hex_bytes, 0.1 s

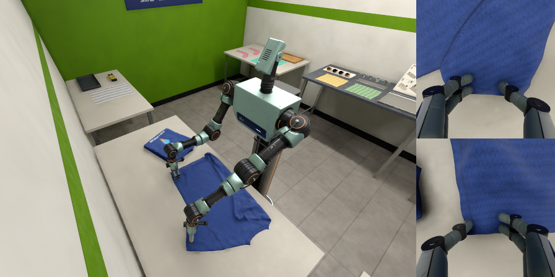R -240 1077 832, -1 100 0, 53 0 -85, 45, tips 0 -32 146, 12 30 146, -12 30 147. L -98 1076 427, -11 99 0, 7 0 -100, 45, tips 0 31 146, 12 -30 146, -12 -31 147. Base. Camera 1895, 0 67 75, 100 0 0

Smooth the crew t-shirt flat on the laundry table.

800800800800800800A768008117F3800800800800800800800800800800800800A65800800800800800800800800800800800800
